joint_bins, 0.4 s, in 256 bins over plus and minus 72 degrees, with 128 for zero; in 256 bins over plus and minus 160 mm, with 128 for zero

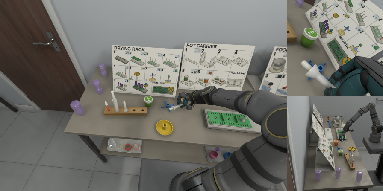R joints 65 25 57 123 24 19 -61, 464 0 85, -5 11 -99, 90 44 0, 7, tips 12 27 104, 17 47 106, 3 48 105. Torso joints 533. Base. Head 5 50. Camera 16 165 680, 64 6 -77, 9 -100 0

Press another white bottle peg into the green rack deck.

159 129 153 136 129 118 101 0 128 128 128 128 128 128 128 128 128 128 128 128 128 128 128
